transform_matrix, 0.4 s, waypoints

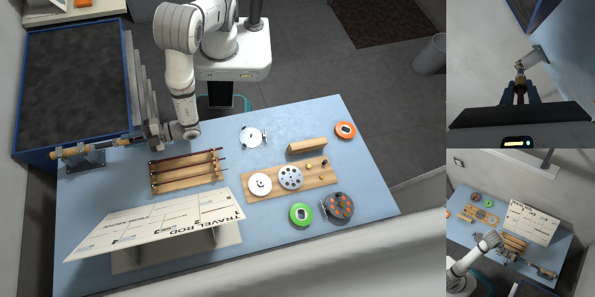R 503 -313 95, 24 -97 0, 47 12 -88, 25. Base. Camera 870 23 866, -41 0 -91, -1 100 1
matrix: -0.849 0.469 0.242 0.503 -0.212 0.117 -0.970 -0.313 -0.484 -0.875 0.000 0.095; gripper: 0.025
base: 0.000 0.000 0.000

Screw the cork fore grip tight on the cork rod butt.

matrix: -0.850 0.465 0.249 0.503 -0.221 0.116 -0.968 -0.313 -0.479 -0.878 0.004 0.095; gripper: 0.040
